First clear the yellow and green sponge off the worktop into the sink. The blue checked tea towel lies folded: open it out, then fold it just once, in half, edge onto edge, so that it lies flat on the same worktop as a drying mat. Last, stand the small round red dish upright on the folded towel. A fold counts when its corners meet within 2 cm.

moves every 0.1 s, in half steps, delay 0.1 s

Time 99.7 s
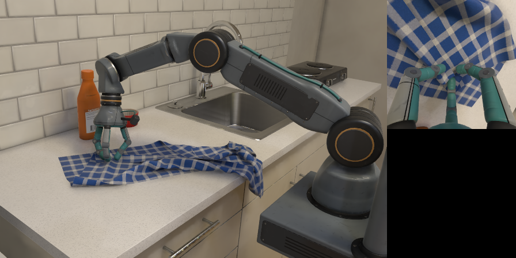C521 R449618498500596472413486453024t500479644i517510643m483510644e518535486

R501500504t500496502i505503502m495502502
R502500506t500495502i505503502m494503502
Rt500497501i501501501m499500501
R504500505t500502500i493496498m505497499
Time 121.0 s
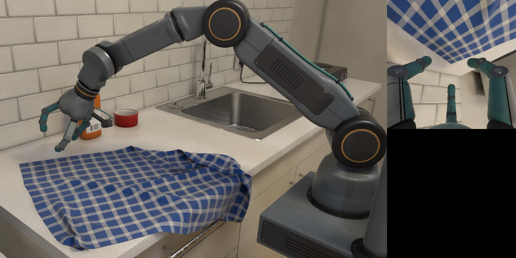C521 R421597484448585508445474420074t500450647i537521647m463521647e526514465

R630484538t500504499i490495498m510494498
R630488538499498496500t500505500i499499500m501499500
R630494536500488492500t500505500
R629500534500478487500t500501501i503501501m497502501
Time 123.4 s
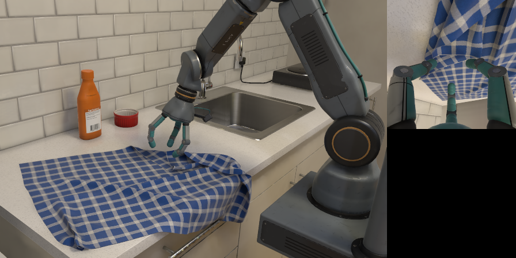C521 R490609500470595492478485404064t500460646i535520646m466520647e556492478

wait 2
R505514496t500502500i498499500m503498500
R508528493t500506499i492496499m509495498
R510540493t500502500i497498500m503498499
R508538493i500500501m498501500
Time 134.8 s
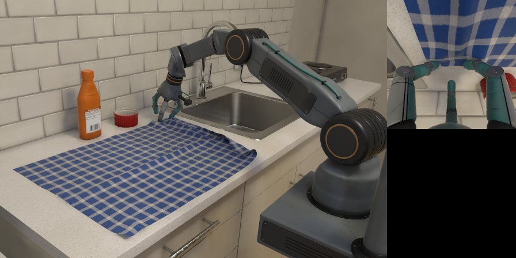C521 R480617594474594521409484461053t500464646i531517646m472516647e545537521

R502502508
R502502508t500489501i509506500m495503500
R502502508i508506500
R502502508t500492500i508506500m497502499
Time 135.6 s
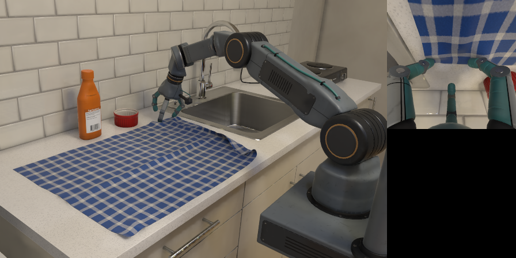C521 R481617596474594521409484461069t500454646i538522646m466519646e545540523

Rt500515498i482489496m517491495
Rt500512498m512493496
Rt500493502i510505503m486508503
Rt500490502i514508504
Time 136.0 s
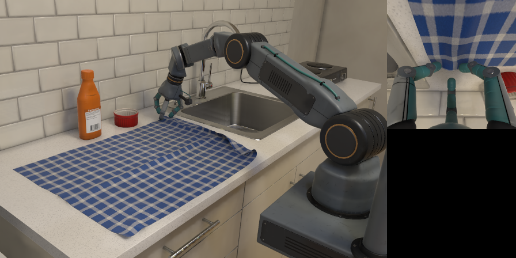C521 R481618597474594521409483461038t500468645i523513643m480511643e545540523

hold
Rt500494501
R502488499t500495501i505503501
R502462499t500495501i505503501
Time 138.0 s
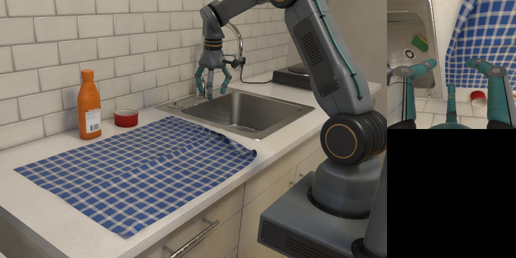C521 R524583563504600507407506464066t500459647i535520647m465520647e566496498

hold
hold
R523514464502502491500t500502499i497498499m502499499
R546530430502506485500t500506499i492496498m507496499
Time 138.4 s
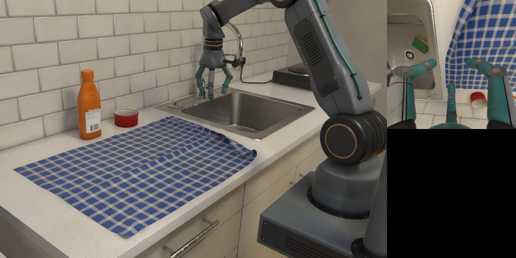C521 R525583563505600507407507464066t500459647i535520647m465520647e566496498

R564542401503506480500t500503499i497498499m503498499
R571546395502508479500t500500501i501501500m499500500
R571546395504508478500t500498501
R569548396504508478500m498501501
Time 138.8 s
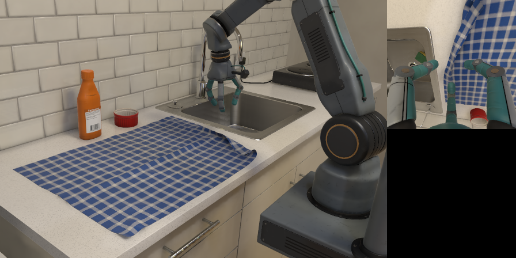C521 R535590547516598508407518468059t500462646i532519646m468519646e569491490

R570550400502508479500
R569556408503508480500
R561566438500506485500
R549572469
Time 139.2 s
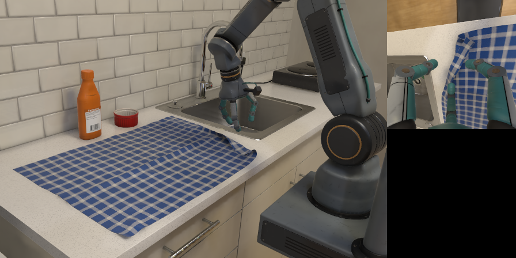C521 R547600530528596509408530473062t500461647i533520646m466519647e570487483

R531554491
R515530500
hold
hold
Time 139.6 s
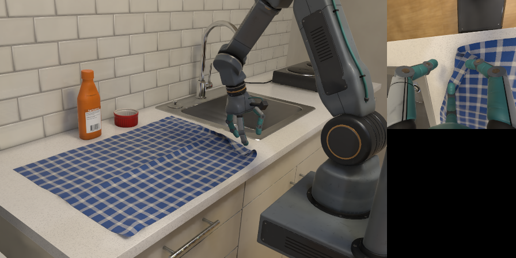C521 R552608528530595508409531473062t500461647i533520646m466519647e568489485

hold
R499514502
R499530504
R497540505502500501500
R499540504
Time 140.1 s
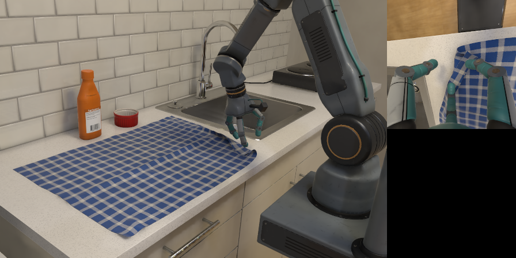C521 R552610528530595508409531473062t500461647i533520646m466519647e567490487

R499534502
R500528500
R500516500
hold
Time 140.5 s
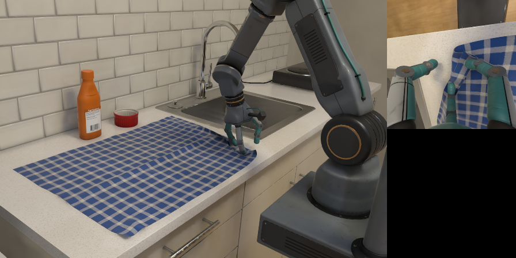C521 R551617529530595509409531474061t500461647i533519646m466518646e564493490

Ri501501501m500502500
hold
Ri501502502
Rm500503501
Rt500503499i499500500m503501500
R501506502t500507498i493497499m508497499
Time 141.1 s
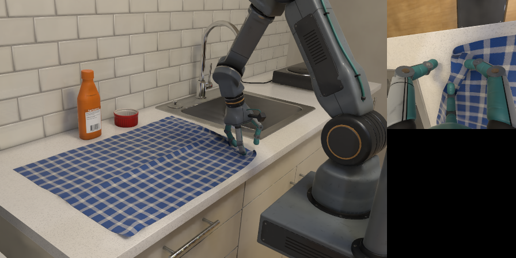C521 R551617529529595509408531474060t500462647i533518646m467518646e564493490

Rt500502499i498500500m502500500
R498506501t500505499i493497499m507497499
Rt500499501i501502501m500501501
R498504499t500503500i496499500m505499500
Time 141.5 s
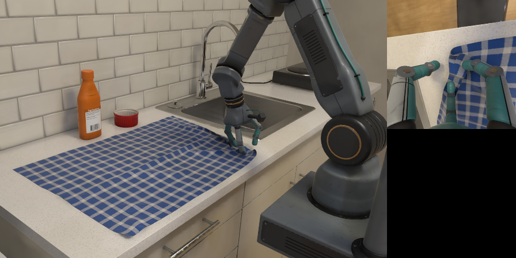C521 R551618529529595509409531474048t500467645i528514645m472514645e564493491

Rt500502501i498501502m502501502
R498504499t500503501i498501502
Rt500503501i498501502m503500502
R498504501t500501500i499502501m501501500
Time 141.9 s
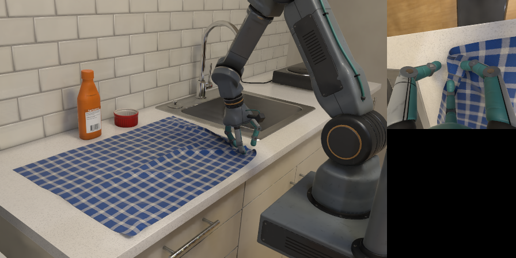C521 R551618529529595509409531474043t500469647i526513646m474513646e563493490

R498504501t500505499i494499499m507499499
R498504499t500505500i496500501m503501501
R498502499m504500501
R498500499t500504500i497501501
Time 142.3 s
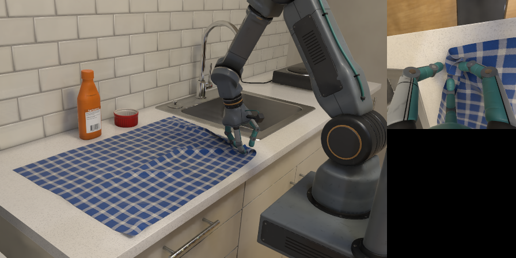C521 R550618528530595509409531474034t500474647i522510646m478510646e563493490

Rt500504499i496500499m505499499
R498500499t500504500i497500501m503500500
Rt500504499i495499499m506499499
Rt500501501i499501501m501501501
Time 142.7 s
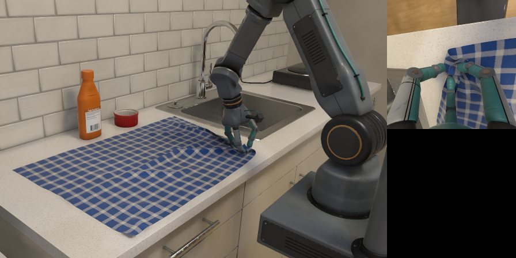C521 R550618528530595509409531474027t500478646i519510646m481509646e563494490

Rt500503499i495499499m505499499
Rt500508497i491495496m509495496
Rt500509496i489495495m511494495
Rt500505499i494497498m506497498
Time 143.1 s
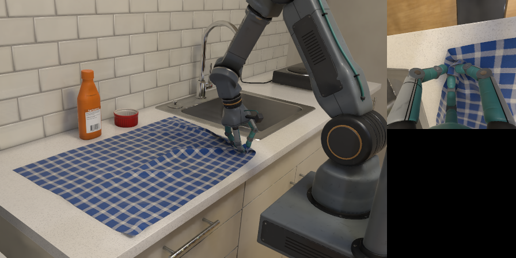C521 R550618528530595509409531474014t500484644i513507644m487507644e563494490

Rt500500501i500500501m501500501
Rt500499501i501501501m499501501
Rt500499501i501501501m499501501
Ri502502501m498501501
Rt500499501i502502502
Rm498501501
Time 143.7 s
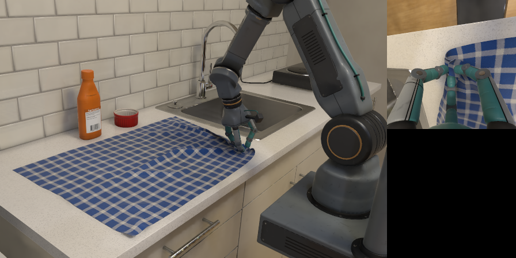C521 R550618528530595509409531474015t500484646i514508646m487507645e563494490

Rm498501501
Rm499501501
R500496500m499501501
R498494499t500501501i499500501m500500501
R496494499t500503499i496498499m503498499
R498494499t500508497i490494495m510494495
R498496499t500513494i484491491m516491491
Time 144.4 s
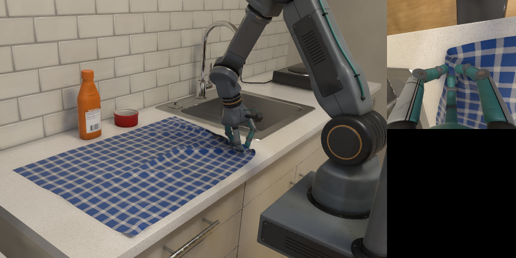C521 R549617528530595509409531474014t500485646i513508646m487507646e563493490

hold
R498498499
hold
R498500499
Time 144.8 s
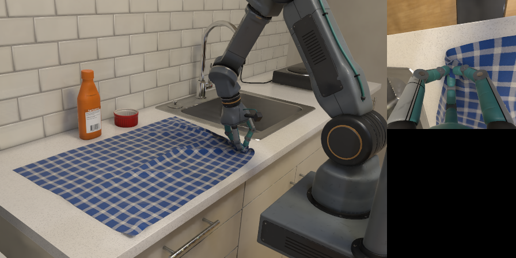C521 R548617528530595509409531474007t500488645i509506644m490505644e563493490

R498500501
R498500501
hold
R507486508
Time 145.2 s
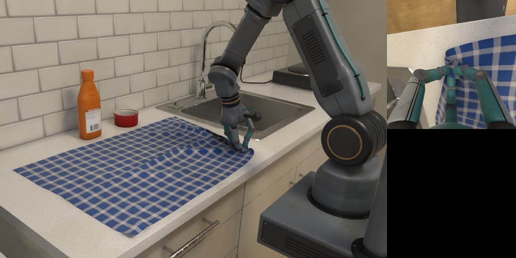C521 R548617528530595509409531474007t500488645i509506644m490505644e562493490

R516468520
R524454530
R527450534
R520462525
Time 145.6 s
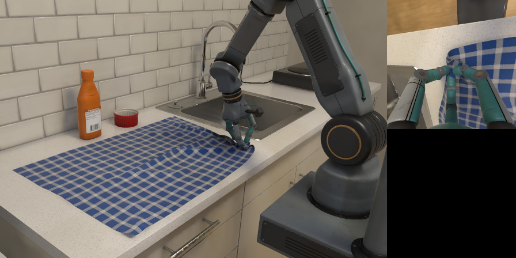C521 R551612531530595509409531474007t500488645i509506644m490505644e567491489

R512478513
hold
hold
hold
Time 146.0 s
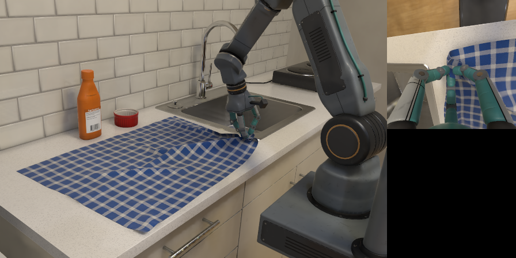C521 R553608534530595509409531474007t500488645i509506644m490505644e569490488

R500512500
R500526500
R502536499
R502538499
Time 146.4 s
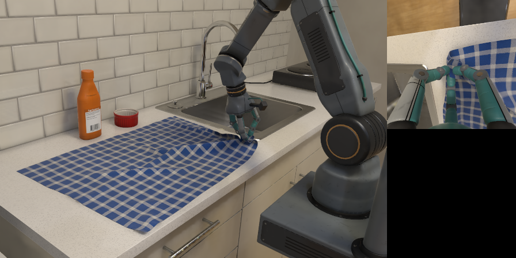C521 R553612534530595509409531474007t500488645i509506644m490505644e567491490

R502538499
R502536499
R502526499t500507496i492495495m509496495
R502512501t500498500i501500500m499501500
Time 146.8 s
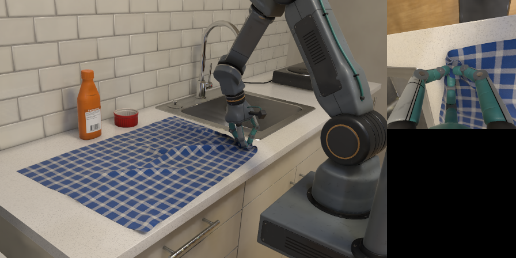C521 R553617534530595509409531474007t500488646i509506644m490505644e565494493

Rt500493501i507504502m493505502
R505502503t500491501i509506502m491507503
R504500501t500491501i511507502m489508503
R506498500i511507502m489507502
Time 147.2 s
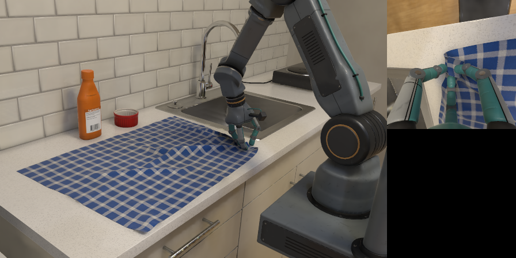C521 R553618534530595509409531474019t500480647i514508645m486508645e564494493

Rt500496500i512508502m488508502
R505500503t500495500i513508502m487509502
Ri512508502m488508502
R505502503t500494500i513508501m487508501
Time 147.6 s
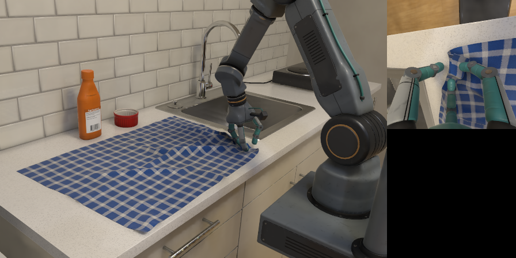C521 R554617534530595509409531474040t500473647i525514646m476514646e565494493

R504502501t500496500i511507501m488507501
R504502501t500495500i512508501m487508501
R504502501i511507502
R504502501t500495500i512508502m489508501
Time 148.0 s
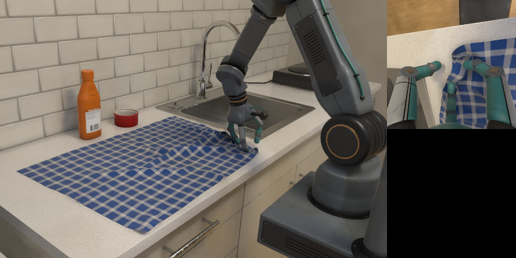C521 R554617534529595509409531474054t500467647i531518645m468519646e566494493

R505502503
R505502503t500496500i512507502m490506501
hold
R504504501
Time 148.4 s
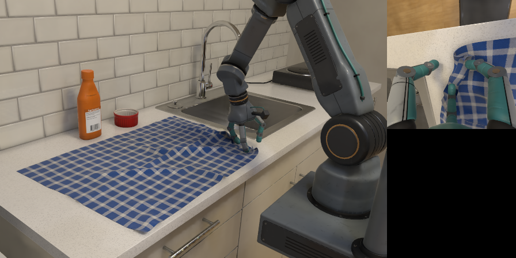C521 R555617534529595509409531474062t500463647i533520646m465521646e566493493

R504504499m494503502
R504500499m494502502
R502482499i510504502m495501502
R502462499i509503502m496501502
R500442500i505501501m500499501
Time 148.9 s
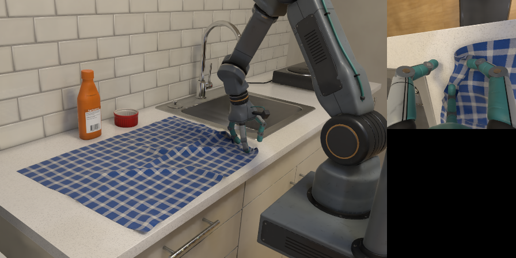C521 R555616534529595509409531474068t500462647i538523647m462523647e567493493

R502438499i494496499m506497499
R500454500i491495499m507496499
hold
hold
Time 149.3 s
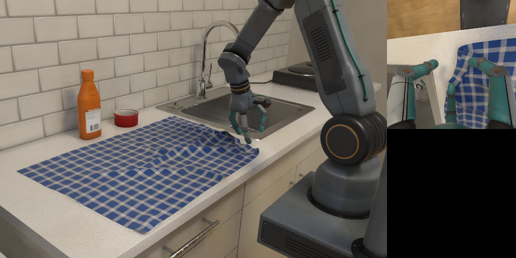C521 R555607534529595509409531474065t500462647i538521647m464521647e571489488

Ri498499500
R502498499
hold
R501500496500502506500t500512500i489494500m511494500
R496506487504502520500
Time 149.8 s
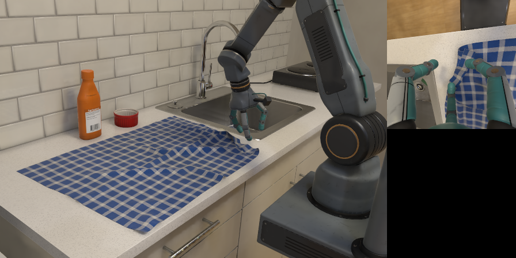C521 R555606534530595509409531474060t500462647i533519647m467519647e571489487

R494510479505502532500t500513499i488494499m512493499
R492512473508504539500t500504499i495497498m506497498
R491512471508504541500t500512495i485491493m515491493
R491512471508504541500t500503499i495497498m505497498
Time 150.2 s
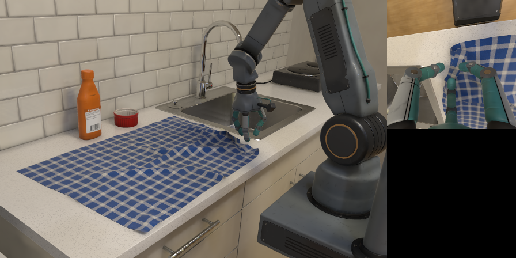C521 R554608531513598512404515476032t500476646i521512646m479512646e575486484

R491512471508504539500t500511496i486492494m514492494
R492514473508504539500t500497503i504502504m496502504
R494520481508502533500t500503499i495498499m504497499
R497530489507502523500t500495503i507504504m492504504
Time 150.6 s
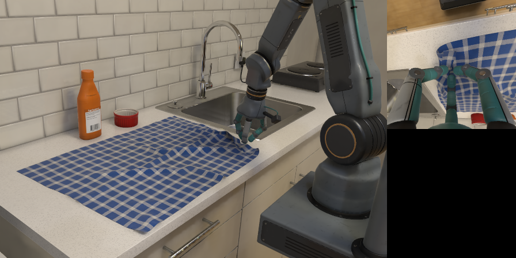C521 R551611526490598517403494479015t500483645i513507644m488507644e581483480

R498540494
R499540496
R499530498
R502516499
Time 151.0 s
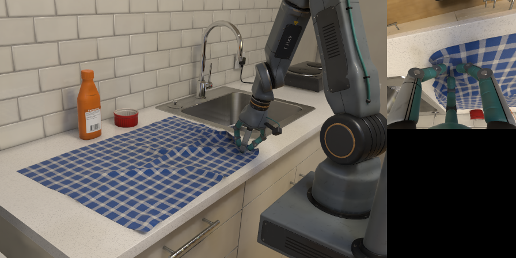C521 R550617525483597519403488479024t500480646i517510646m482510646e580485484

hold
Rt500497502
Rt500495503
Rt500494503i502500501
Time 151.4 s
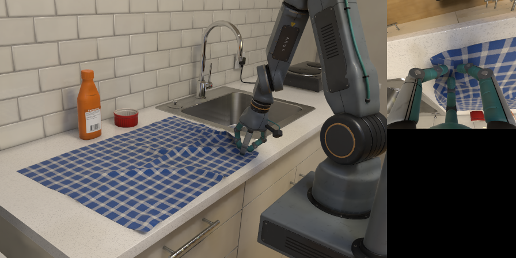C521 R551618525484597520403488479022t500483645i517511646m482510646e579486486

Rt500490503i504501501m498502500
R496502501t500488503i505501501
R497502503t500486504i507502501m497502500
R499502504t500483504i509503501m497502500
R500502508t500482505i510504502m497502500
R500502508t500479504i512505502m496502500
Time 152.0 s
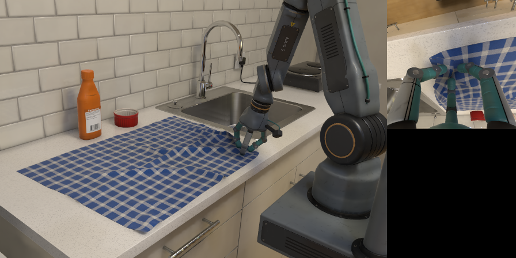C521 R551618525483597520403488479028t500481644i519512645m479512646e579486486

R499500511t500477504i512505502m496502500
R499502511t500474504i515507502m495502500
R499502511t500474504i515507502m496502500
R499502511t500473504i516508502m496503500
